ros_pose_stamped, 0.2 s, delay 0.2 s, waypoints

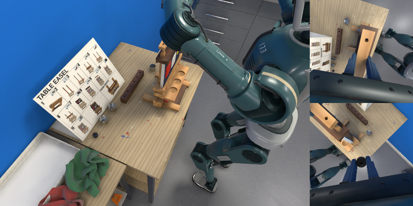R 502 -146 403, 11 31 -94, 94 -34 0, 24. L 477 35 404, 0 0 -100, -97 -25 0, 25. Base. Camera 89 699 921, 34 -46 -82, -80 -60 1
right_pose: {position: {x: 0.5015, y: -0.1461, z: 0.4030}, orientation: {x: -0.808, y: -0.565, z: -0.137, w: 0.095}}
right_gripper: {position: 0.0240}
left_pose: {position: {x: 0.4766, y: 0.0354, z: 0.4043}, orientation: {x: 0.791, y: -0.612, z: 0.003, w: 0.001}}
left_gripper: {position: 0.0251}
base: {forward: 0.0000, left: 0.0000, turn_left: 0.000}

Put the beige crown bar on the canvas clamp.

right_pose: {position: {x: 0.5013, y: -0.1459, z: 0.4027}, orientation: {x: -0.808, y: -0.565, z: -0.137, w: 0.095}}
right_gripper: {position: 0.0005}
left_pose: {position: {x: 0.4766, y: 0.0354, z: 0.3943}, orientation: {x: 0.791, y: -0.612, z: 0.003, w: 0.001}}
left_gripper: {position: 0.0000}
base: {forward: 0.0000, left: -0.0002, turn_left: 0.000}
